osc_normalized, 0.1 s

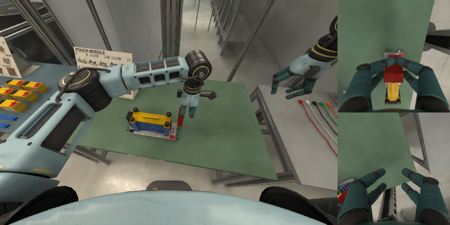R 450 -442 313, 0 0 -100, -53 -85 0, 33, tips 19 -25 131, 19 25 131, -19 25 131, -19 -24 131. L 421 -81 213, 0 1 -100, -99 15 1, 0, tips 19 11 126, 19 -4 125, -19 -26 131, -19 26 131. Base. Head 0 54. Camera 127 -3 621, 58 0 -81, 0 -100 0

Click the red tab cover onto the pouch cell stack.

[0.000, 0.000, 0.000, 0.000, 0.000, 0.000, 0.41, 0.000, 0.000, 0.000, 0.000, 0.000, 0.000, 0.000, 0.000, 0.000, 0.000, 0.000, 0.000, 0.005, 0.001, -0.097, 0.000, 0.000, 0.000, 0.97, 0.000, 0.000, 0.000, 0.000, 0.000, 0.000, 0.000, 0.000, 0.000, 0.000, 0.000, 0.000, 0.000, 0.000, 0.000, 0.000, 0.000]
